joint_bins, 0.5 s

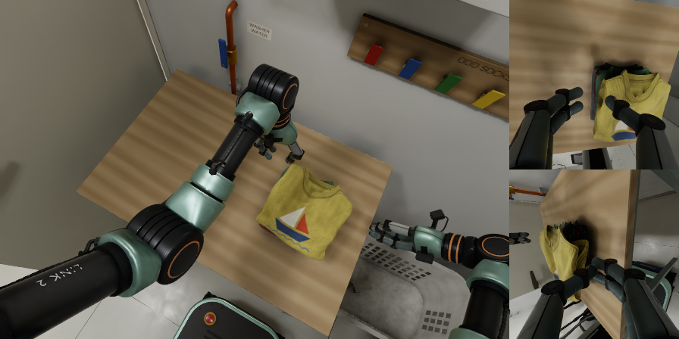R joints 32 13 45 62 -90 74, 563 -186 871, 0 78 -62, 0 -62 -78, 0, tips 0 -4 144, 12 5 146, -12 5 146. L joints 36 -12 69 -1 -103 97, 595 103 944, 1 -15 -99, 0 -99 15, 31, tips 0 24 146, 12 -24 146, -12 -23 146. Torso joints 811. Base. Camera 267 11 1608, 36 18 -91, 47 -88 2

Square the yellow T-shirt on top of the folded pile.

127 121 133 123 131 134 0 128 128 128 128 128 128 128 127 128 128 128 128 128 128 128 64 128 128 128 128 128 128 128 128 128 128 126 112 128
